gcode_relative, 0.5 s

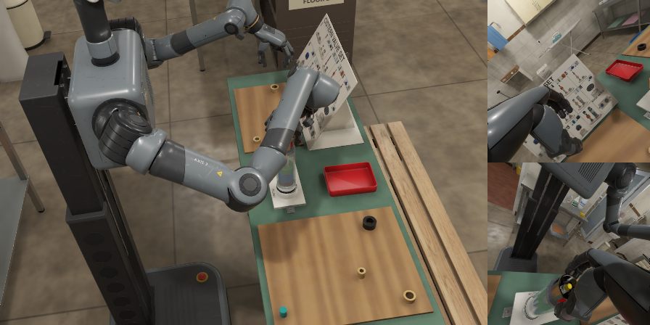R 480 -10 230, 0 0 -100, -82 58 0, 57, tips 16 10 124, 27 83 125, 6 83 124, -13 41 66. L 516 335 251, 0 0 -100, -98 19 0, 50, tips 17 -13 124, 27 -80 125, 6 -80 125, -13 -41 66. Base. Camera 282 -1166 1310, 4 71 -70, 99 -14 -8

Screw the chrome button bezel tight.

T1 G91 G1 X-0.1 Y-0.5 Z-0.9 A0.1 B0.0 C-0.4 S50.8
T1 M100 (thumb) 0.1 4.7 0.0
T1 M100 (index) -1.4 -5.5 0.0
T1 M100 (middle) 0.0 -6.0 0.0
T2 G91 G1 X0.0 Y0.0 Z0.0 A0.0 B0.0 C0.0 S50.6
